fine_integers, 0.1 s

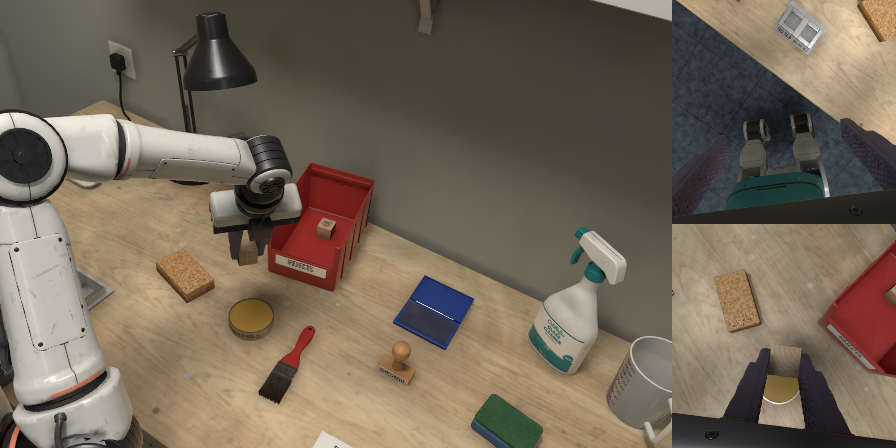R 434 -442 1042, 37 6 -93, 9 -100 -2, 31. L 366 -69 1195, 0 0 -100, 0 -100 0, 128. Camera -269 -367 1713, 72 -23 -65, -23 -97 9
43372,-44241,104162,-30435,-1355,-5855,3139,36640,-6852,119468,31408,7,21,12800

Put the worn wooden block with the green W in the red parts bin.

46095,-48814,104767,-30985,1819,-5833,0,36638,-6847,119480,31415,5,-1,12800
